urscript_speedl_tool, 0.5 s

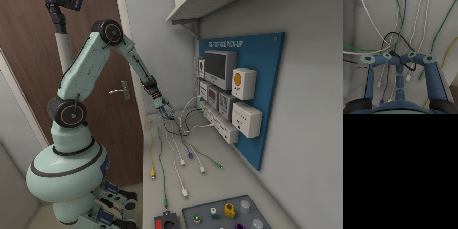R -55 433 884, 39 88 -26, -90 43 9, 3, tips 0 -11 130, 9 2 134, -8 1 134. Base. Camera 539, -4 42 91, 100 9 0

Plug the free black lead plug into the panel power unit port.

speedl(in_tool([-0.032, 0.001, -0.015, 0.01, -0.06, -0.07]), a=5)
rq_move(255)
set_thumb([0.000, 0.000, 0.000])
set_index([0.000, 0.000, 0.000])
set_middle([0.000, 0.000, 0.000])
set_base([0.000, 0.000, 0.000])
